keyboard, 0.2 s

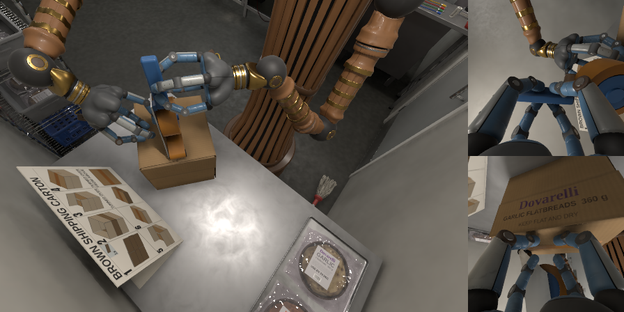R -224 580 370, 67 74 -4, 56 -47 68, 47, tips 0 -31 177, 32 2 178, 0 36 179, -36 0 179. L -143 389 365, -97 3 -25, -13 77 62, 24, tips 0 23 175, 22 5 176, -1 -21 176, -20 -5 175. Base. Camera 1700, 8 89 44, 100 -9 0

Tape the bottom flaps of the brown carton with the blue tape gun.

R> z16 thumb 0 -3 1 index 1 -1 0 L> d6 s22 x15 ring 0 0 1
